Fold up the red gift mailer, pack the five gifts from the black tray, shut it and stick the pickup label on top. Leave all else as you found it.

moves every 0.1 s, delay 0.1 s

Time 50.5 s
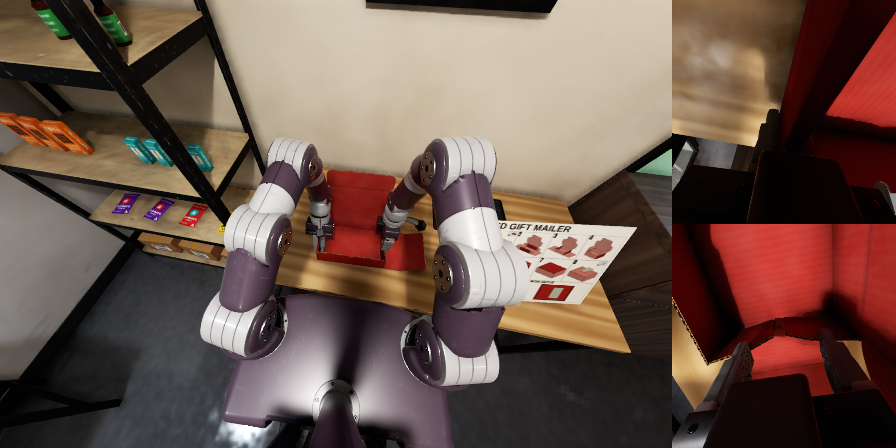C557 R544687347500600503512497599074e546568316 L483699341494591458599500487014e477585336

L498516500495499501507
R500507499 L498514499495499501500
L498512499493499501500
L498510498493499501505
L498510498
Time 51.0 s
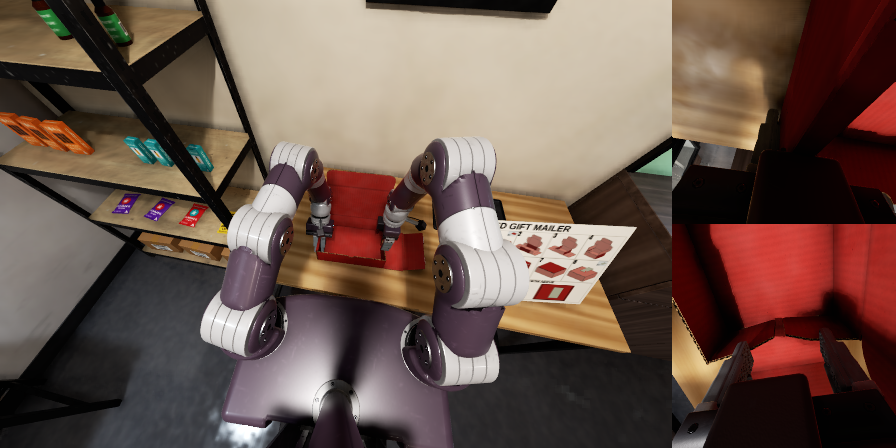C557 R544687348500600502512498599074e546568316 L483702342494590457599500487014e477588338

L498510498493500501514
L498510498493500501503
hold
L498509498491499502500
L499509498
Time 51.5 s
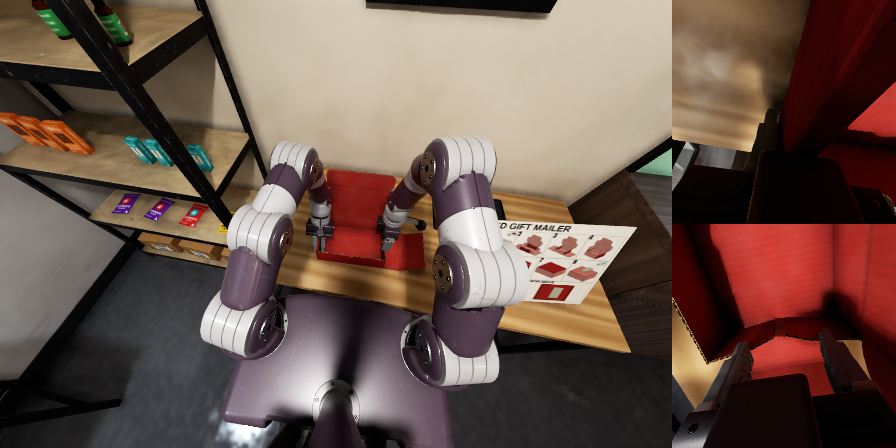C557 R544687348500600502512498599074e546568316 L483702342494591458599500487017e477588338

L499510498
hold
hold
R500499499 L499505497493500501504
R501490498498501500493 L499501497497500500507
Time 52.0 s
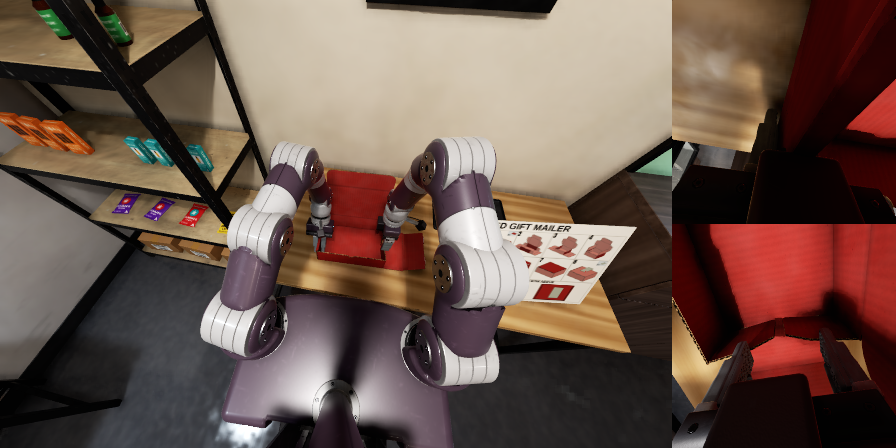C557 R544687347500600502512498599074e546568316 L483702343494591459599501487020e478588338

R508478498498509499500 L499498498509500499500
R516472494498519498487 L500497499522500497500
R522479486496528497500 L500498499527500497500
R526492483495534496486 L499501500525500497493
R529500484494537496500 L501502501515500497500
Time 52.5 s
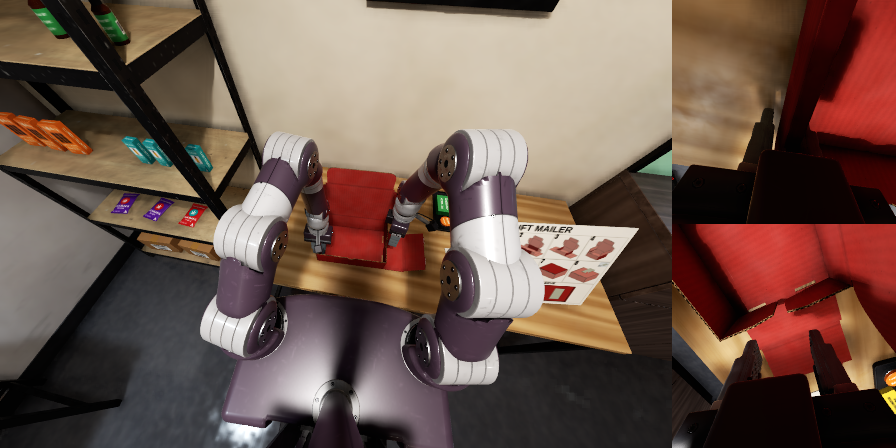C557 R553677342503600495549503587040e551560309 L483702342498600496599501487019e478577329

R530503485494538496487 L501502501505500499489
R531502486494538496500 L500501500
R532501485494538495486
R531499484494538495500 L499501499
R531500484493538496487 L498501499500500500495
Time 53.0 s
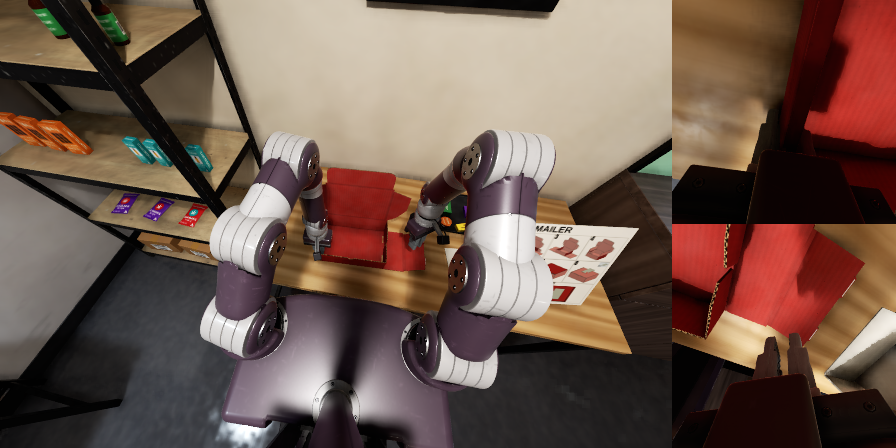C558 R570678334502598483594504534013e561561308 L483702342500600500599500487014e478577328

R529508483491536496500 L495501500
R525517484490533496500 L491501500
R515525489490521497500 L489501501
R506529494490508499500 L488501501
R501527496492502499500 L490501501
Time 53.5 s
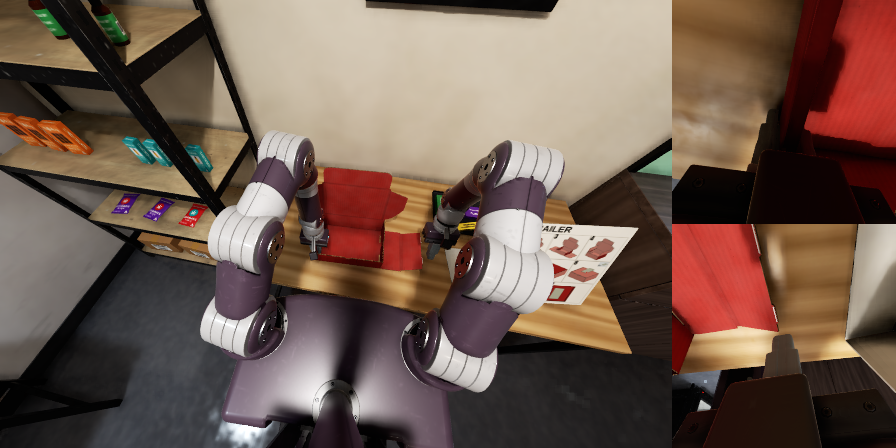C558 R580686328495595468599501488000e571569313 L480702342500600500599500487014e476577329

R500522496494501500500 L493501501
R500512497
hold
R499500499500500499500
hold
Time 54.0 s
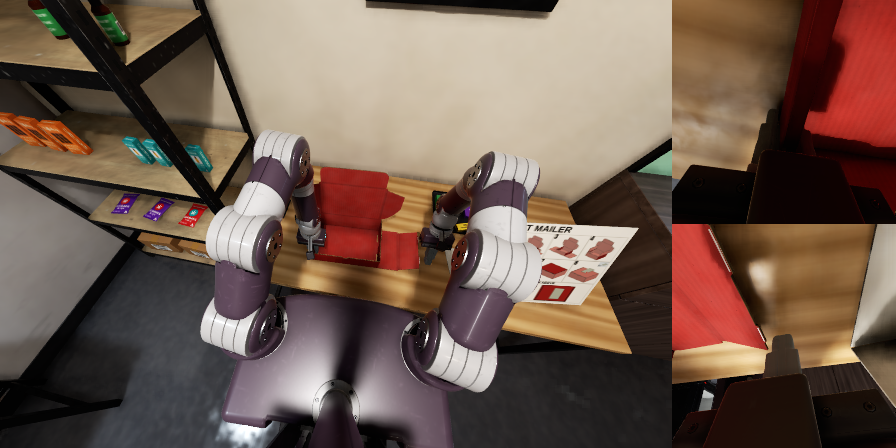C558 R581694327494592460599500486000e573580319 L478702342500600500599500487014e474576329

hold
R499509501
R498517501501499500500
R495517501
R493509501
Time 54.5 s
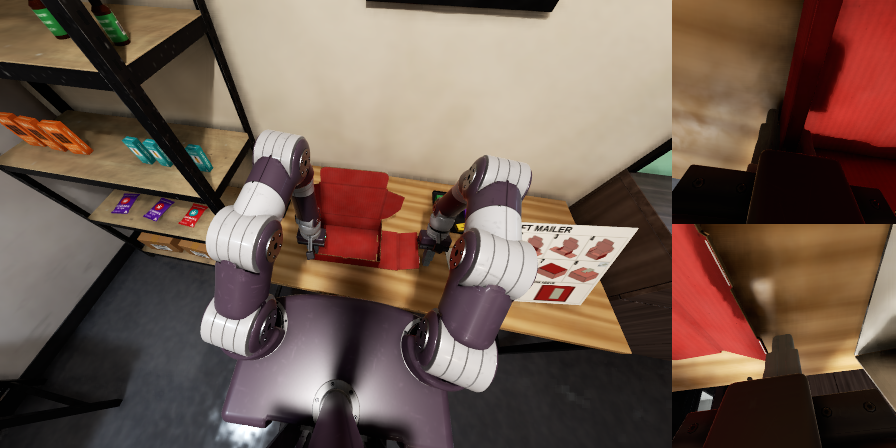C558 R580699327495592461599500487000e573584321 L478702342500600500599500487014e474576329

R491497501
R490486501501500500521
R491476501
R490470500500500500540
R488468501
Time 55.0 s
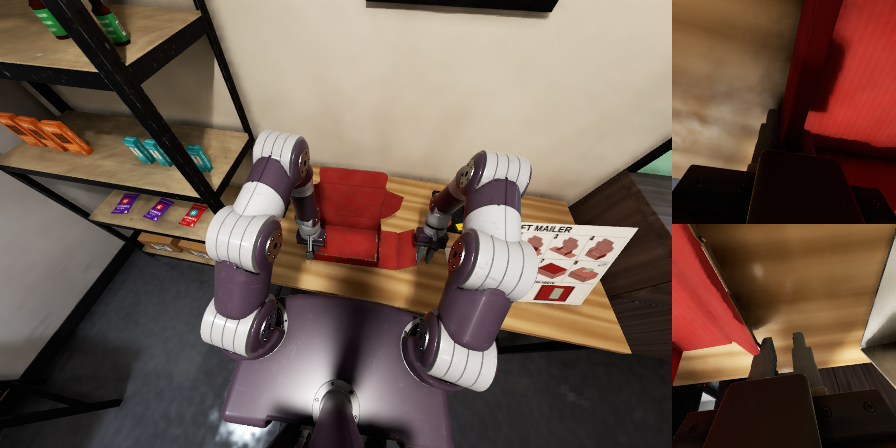C558 R576692328495592462599500487033e570579320 L477702343500600500599500487014e474577329

R485468501499500501530
R483471501
R482476501499501500516
R480481502
R478485502
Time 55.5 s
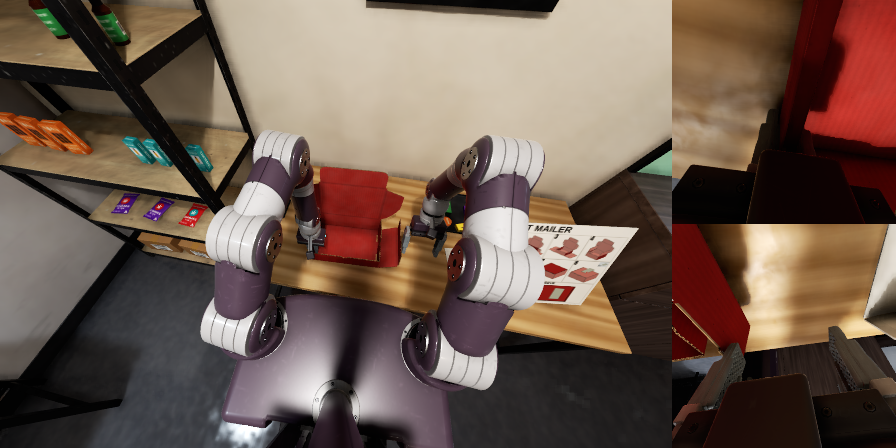C558 R567677329496592461599499487093e562566314 L478702343499600500599500487014e474577329

R474488502500500501500
R471491503
R471495505
R472499505
R474502504
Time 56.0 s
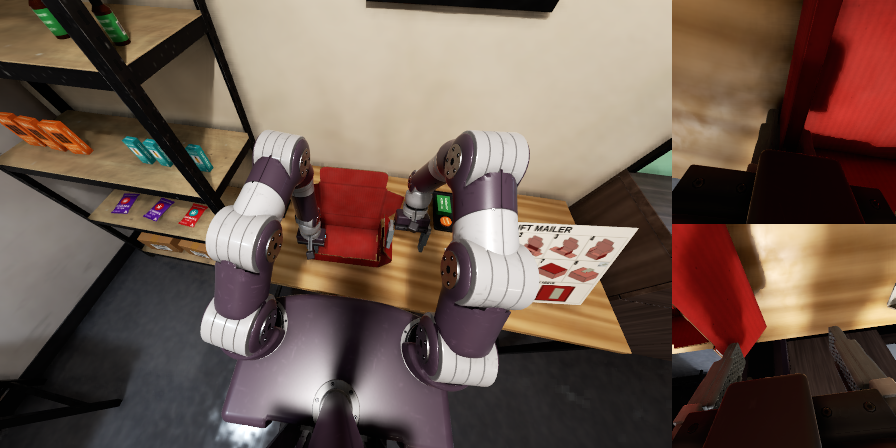C558 R552673331495592461599500487094e553564313 L478702343500600500599500487014e474576329

R476503503
R478507502
R480511501
R484514500
R488516499500500500492
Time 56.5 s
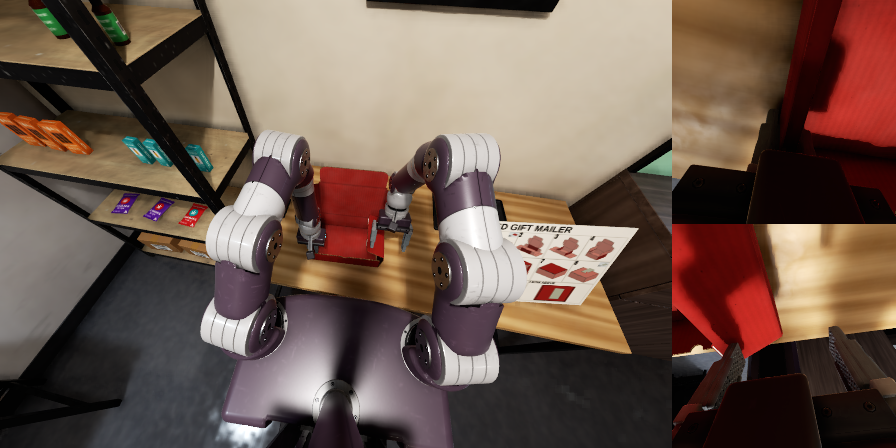C558 R542677333495592461599500487094e547567315 L478702342500600500599500487014e474576329

R491518498
R492518499500500500476
R492517500
R492516500500500500479
R493515500
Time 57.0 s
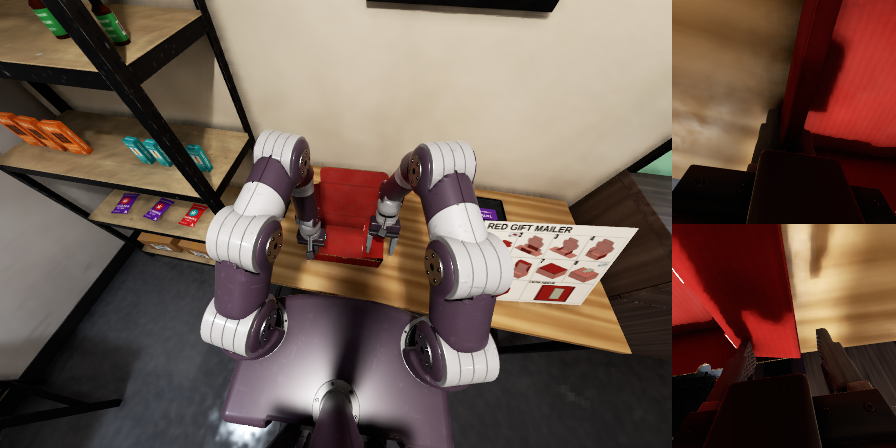C558 R536686333495592461599500487054e544573319 L478702342500600500599500487014e474576329

R495515500500500500488
R499514499
R502515498501500500495
R502516497
R501518497500499500497
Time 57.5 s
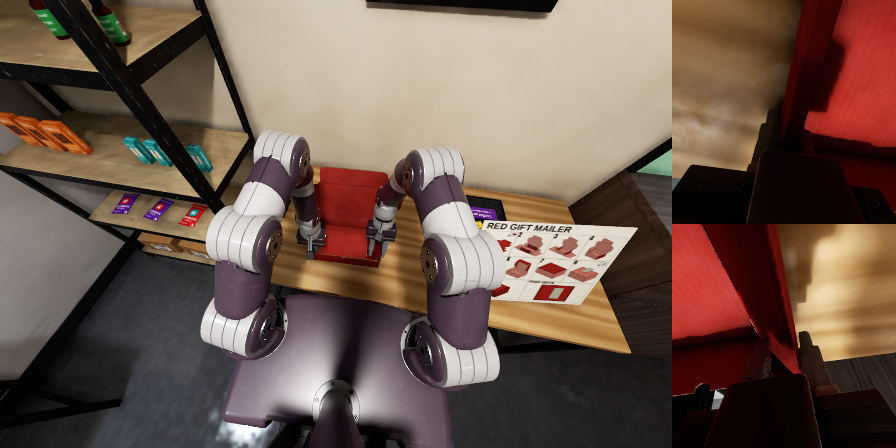C558 R536694333495592462599500487033e542580323 L478702343500600500599500487014e474577329

R502514498
R502514498500500500485
R504509498
R502507498500500500490
R502506498500500500491
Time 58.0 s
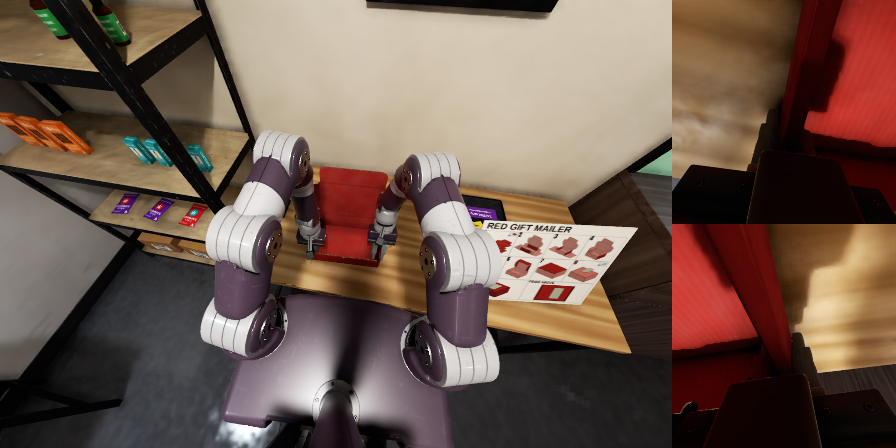C557 R538698333494592461599501487015e544583324 L478702343499600500599501487014e474577330

R502506499499500499500
R502509498498500499500
R502513498496500500500
R502515498495500500500
R501514498494500501500
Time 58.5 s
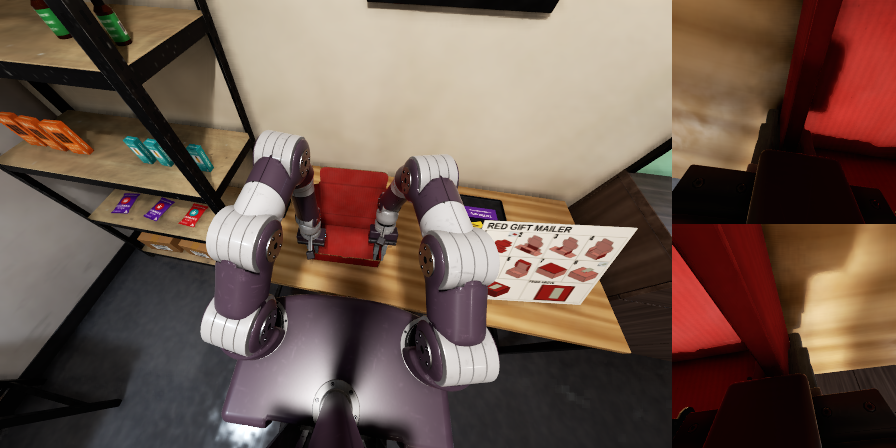C557 R538700333495590457599500487013e544587326 L478702343500600500599500487014e475577330

R500512498495500501500
R500512498494501501500
R500512498493501501500
hold
hold
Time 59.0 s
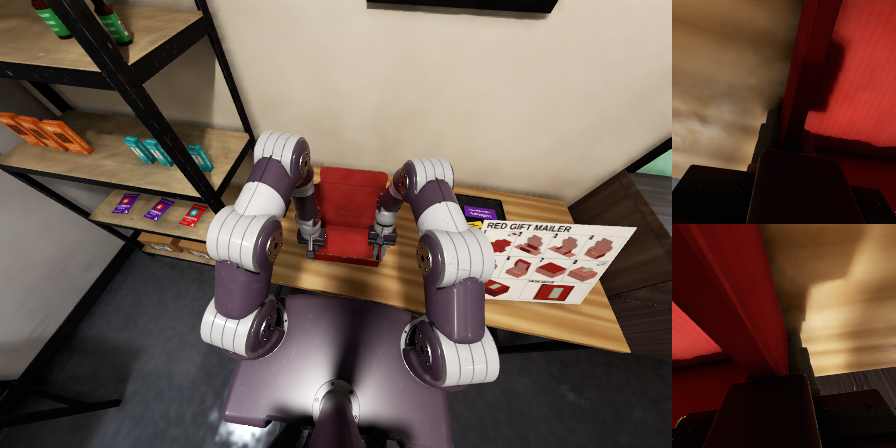C557 R539701334495590457599500488014e544589328 L478702344500600500599500487014e475577331

R500510498493501501514
R500510498493501501503
hold
R501509497491501501500
R501509497
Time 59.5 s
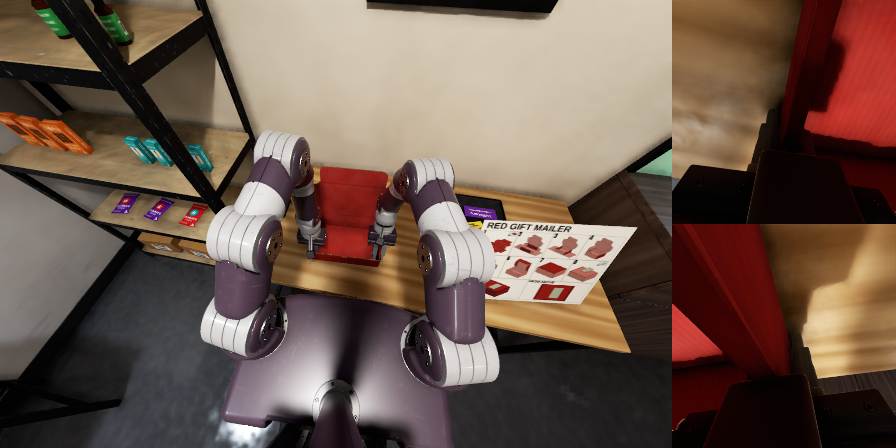C557 R538702334495591458599500487016e544589327 L478702344500600500599500487014e475577331

R501510497490500501500
hold
hold
R500505497493500501505
R499501497497500501509 L500501501501500500514
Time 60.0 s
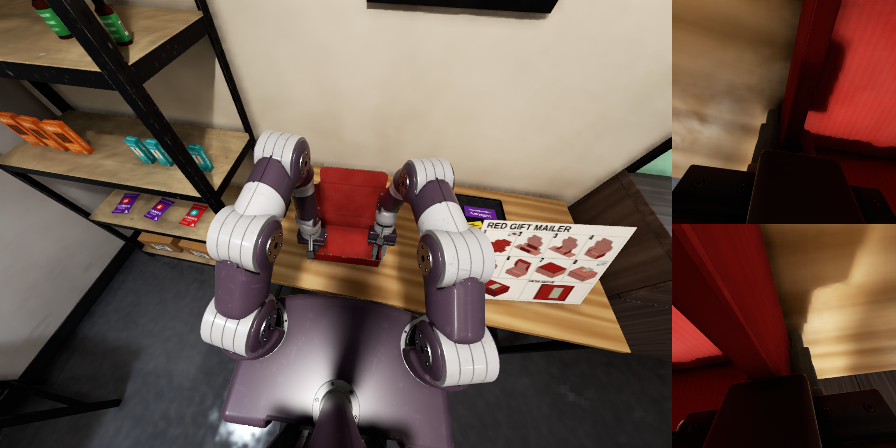C557 R538702334495591459599500487017e544589328 L478702343500600500599500488014e475577331

R499498498507500499500 L500501501500500500513
R499494500518500497500 L499499499
R500486501526500496500 L498495498
R501476501527500496500 L499489498501500500500
R500462500517500497500 L500471499
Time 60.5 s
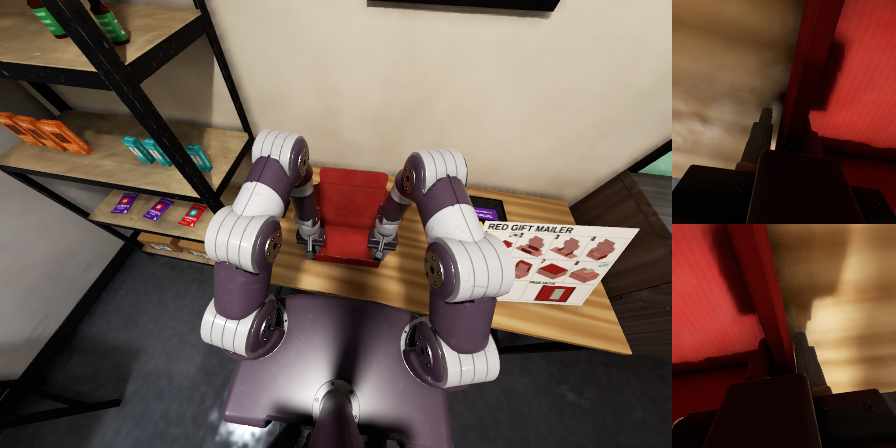C558 R538696334499600495599500487025e542573315 L477700342500600500599500488027e474575328

R501450500506500499505 L500453500500500500505
R506447500 L497446499
R512449499 L492449498500500500497
R525457494500501500497 L476466492500501500500
R538464489502502499500 L458484485499503501500
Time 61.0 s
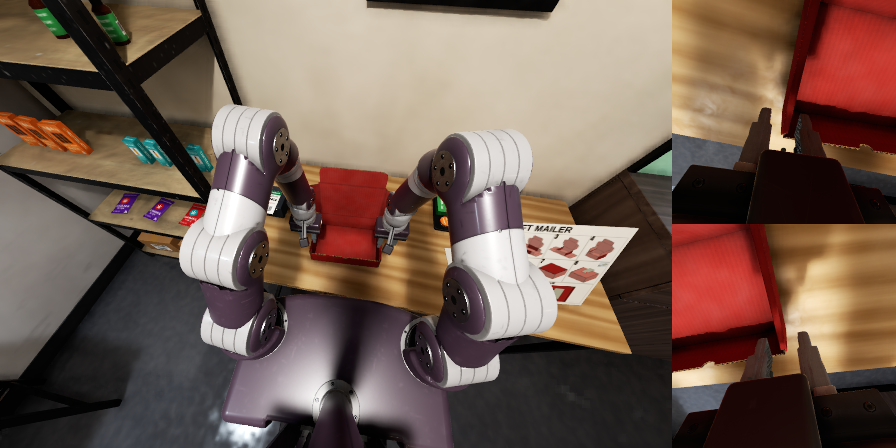C558 R544670334500600502599501487028e547553298 L472676341500600501599500487029e467555314

R544469488502503499500 L449495482499503501500
R545469488502503499500 L446500480499503501500
R544470486502502498500 L447502480500503501500
R544471485502502498500 L447502481500503501504
R544470486502502498500 L446500481500503501500
